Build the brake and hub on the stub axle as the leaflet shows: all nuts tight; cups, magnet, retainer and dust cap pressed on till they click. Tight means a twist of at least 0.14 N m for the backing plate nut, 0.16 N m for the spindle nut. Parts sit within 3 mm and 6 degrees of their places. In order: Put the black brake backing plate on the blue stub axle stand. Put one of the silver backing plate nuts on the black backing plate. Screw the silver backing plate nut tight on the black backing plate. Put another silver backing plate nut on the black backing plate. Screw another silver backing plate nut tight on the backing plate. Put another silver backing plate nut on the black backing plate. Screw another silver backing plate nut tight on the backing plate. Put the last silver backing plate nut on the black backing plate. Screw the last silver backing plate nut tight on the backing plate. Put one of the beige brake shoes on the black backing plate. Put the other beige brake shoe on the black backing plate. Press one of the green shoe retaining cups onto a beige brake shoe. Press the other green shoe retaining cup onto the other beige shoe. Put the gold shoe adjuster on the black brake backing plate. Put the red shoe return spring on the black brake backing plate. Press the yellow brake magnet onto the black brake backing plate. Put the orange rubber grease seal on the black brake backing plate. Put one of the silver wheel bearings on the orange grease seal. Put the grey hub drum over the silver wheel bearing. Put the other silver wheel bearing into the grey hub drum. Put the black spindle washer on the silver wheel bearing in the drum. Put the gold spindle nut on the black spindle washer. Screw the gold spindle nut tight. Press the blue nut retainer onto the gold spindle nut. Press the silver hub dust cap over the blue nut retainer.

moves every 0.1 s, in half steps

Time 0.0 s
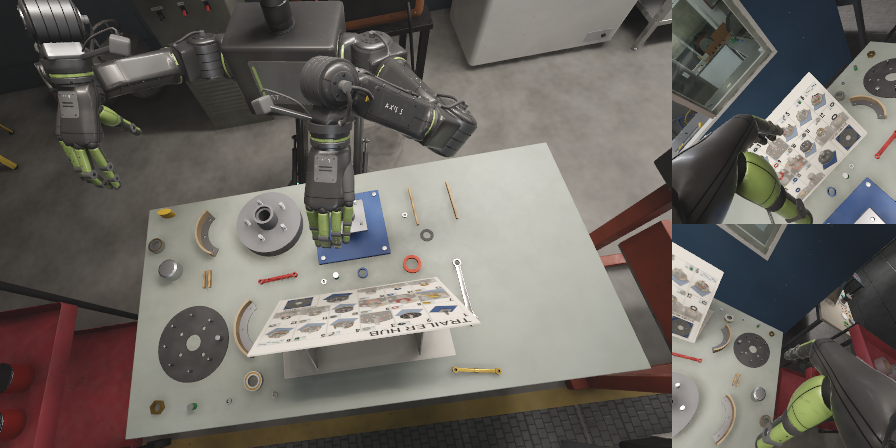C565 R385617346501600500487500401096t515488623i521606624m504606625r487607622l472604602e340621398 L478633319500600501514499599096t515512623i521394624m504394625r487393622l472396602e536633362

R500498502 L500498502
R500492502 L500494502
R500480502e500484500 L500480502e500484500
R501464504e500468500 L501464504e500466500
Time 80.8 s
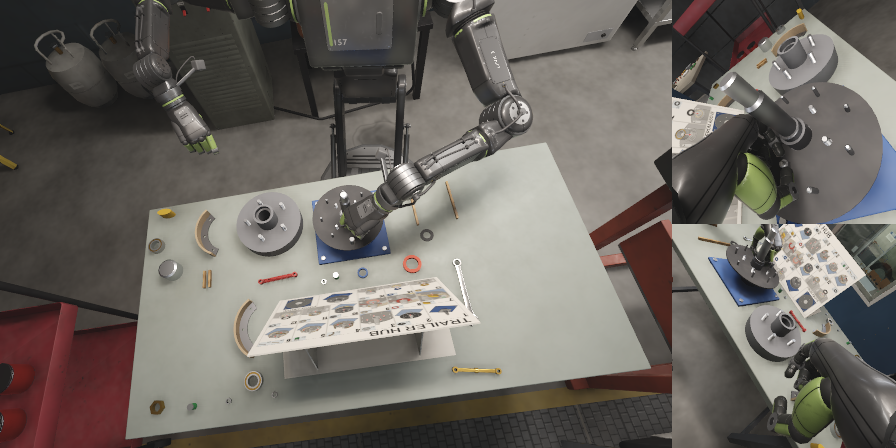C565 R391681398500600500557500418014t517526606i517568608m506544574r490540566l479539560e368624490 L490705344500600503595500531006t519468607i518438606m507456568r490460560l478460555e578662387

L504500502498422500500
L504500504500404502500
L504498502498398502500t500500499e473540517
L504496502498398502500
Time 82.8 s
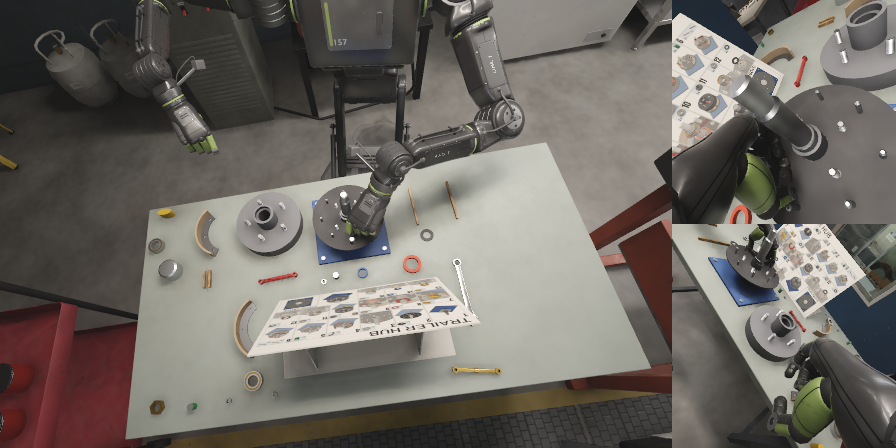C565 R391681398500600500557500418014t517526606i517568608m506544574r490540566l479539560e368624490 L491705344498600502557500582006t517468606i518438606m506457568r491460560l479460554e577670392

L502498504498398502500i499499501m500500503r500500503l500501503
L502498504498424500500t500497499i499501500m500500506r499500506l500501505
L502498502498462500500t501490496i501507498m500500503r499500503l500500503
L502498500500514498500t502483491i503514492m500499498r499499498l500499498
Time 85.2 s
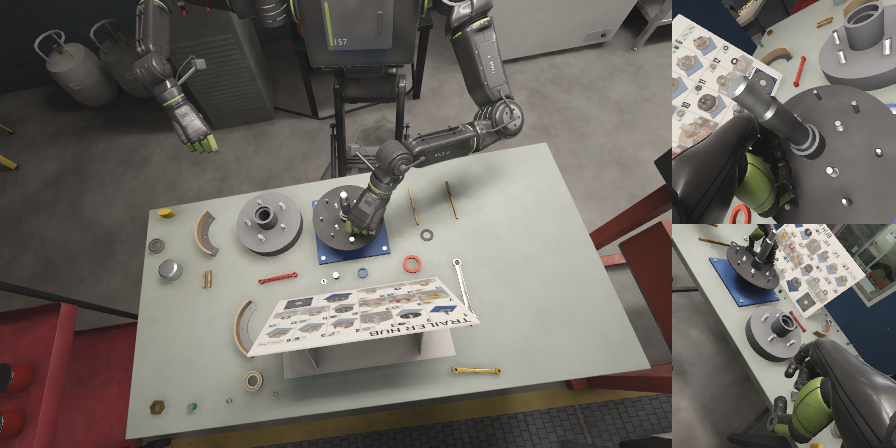C565 R391681398500600500557500418014t517526606i517568608m506544574r490540566l479539560e368624490 L491705345499600502572499570001t518464606i519440607m506457569r490460561l479460555e577670392

L496500498500600500500t501488493i502509495m500500497l500500498
L494500501500588502500t500492496i500506497e496462476
L496498500500550502500t500497499i499502499m500500501r500500501l500500501
Lt501501500i500498500m500500502
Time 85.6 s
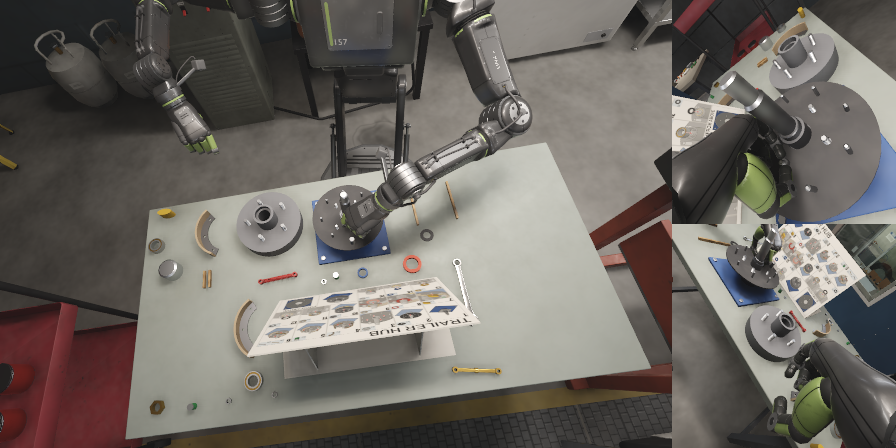C565 R391681398500600500557500418014t517526606i517568608m506544574r490540566l479539560e368624490 L491705344500600503596499528002t518466606i519441606m506457567r490460560l479461554e578663388

Lt501502501i500496500
Lt500502501
hold
Lt500501500
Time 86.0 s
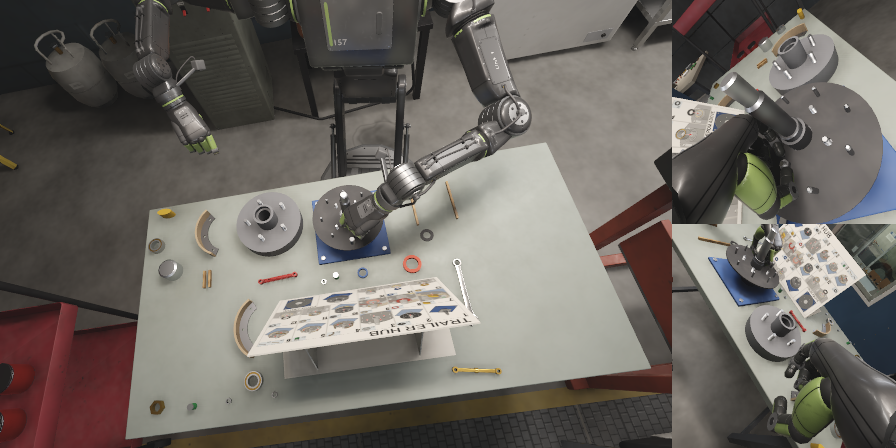C565 R391681398500600500557500418014t517526606i517568608m506544574r490540566l479539560e368624490 L490705344499600503596500528006t518468607i519437606m506457568r490460560l478460555e577663388

L500500502500492502500t500500499
L502500502500458500500e504528518
L504500502498422500500
L504498502498404500500
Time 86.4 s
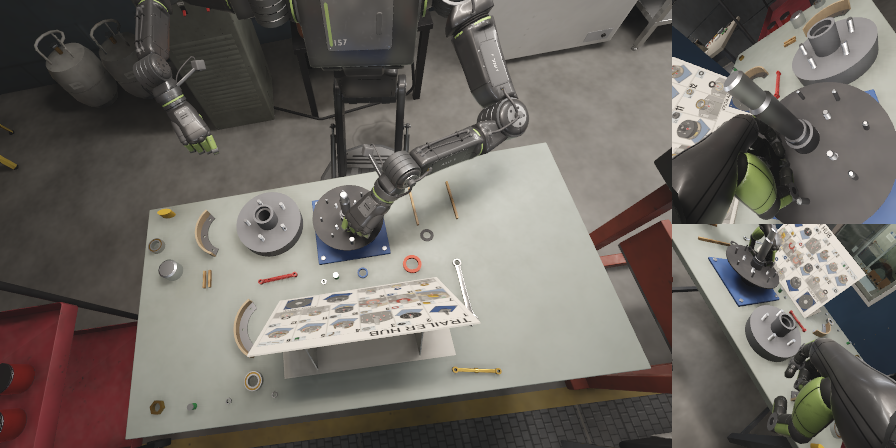C565 R391681398500600500557500418014t517526606i517568608m506544574r490540566l479539560e368624490 L491705344499600502579500562006t518468606i519437606m506457568r490460560l478460555e578667390

L504498502498398502500
L504498504498398502500
L505498506498406500500t500501500i499503501m500500506r500500506l500501505
L504496502498438500500t500494498i499503499m500500505r500500505l500500504
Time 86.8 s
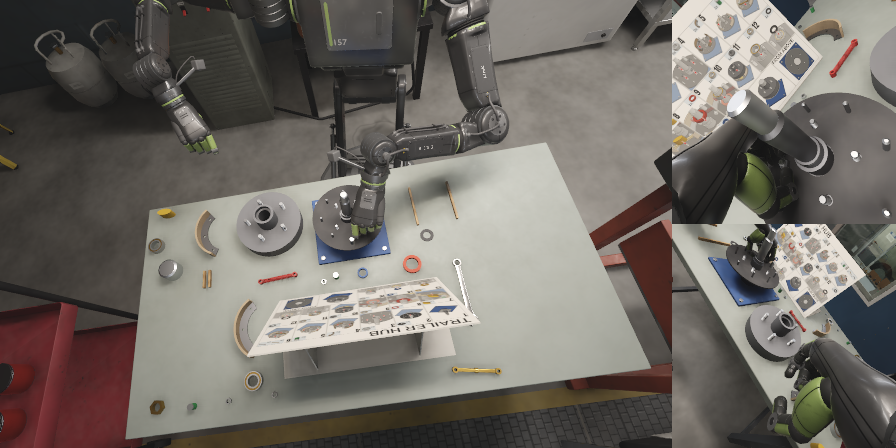C565 R391681398500600500557500418014t517526606i517568608m506544574r490540566l479539560e368624490 L491705345497600501522500598005t518468606i519439607m506457572r490460564l478461558e570675393

L502498502498480500500t501486494i501511495m500500501r500499501l501500501
L502500500500536498500t502478489i503517490m500500497r500500497l501499497
L502498498500580498500t502482491i503514493r500500497
L500500496500600498500t502484492i502512493m500500497r500500497l501500498
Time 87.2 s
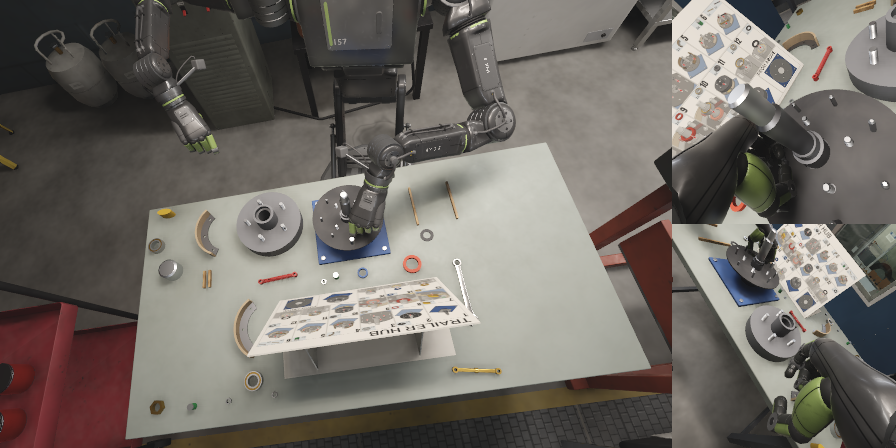C565 R391681398500600500557500418014t517526606i517568608m506544574r490540566l479539560e368624490 L491705345498600502553500585001t518465606i518441607m507457570r491460562l479460556e573673393

L500500496500604498500t501486492i502511493m500500497r500500497l500500498
L498500498500600500500t501487493i502510494m500500497l500500498
L496500498500594502500t500491495i501507496m500500498r500500498
L496500498500562502500t500496498i500503498m500500501r500499500e490474481
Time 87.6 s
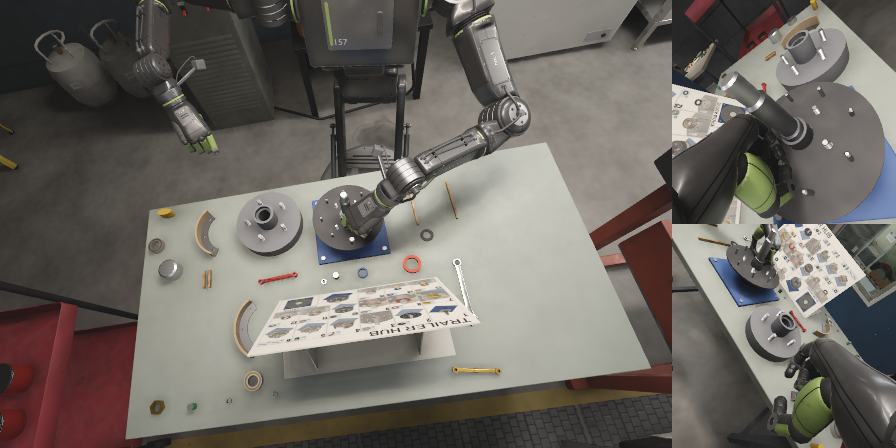C565 R391681398500600500557500418014t517526606i517568608m506544574r490540566l479539560e368624490 L491705344499600503595500532001t518465606i518441606m507457567r491460559l479460554e578665389

L496500498500520502500t500501500i500499500r500500501l500500501
L500500500500472500500t500502500i499496500e501518510
L502500500500432500500i499496501r500500501e502538524
L504500502498408502500
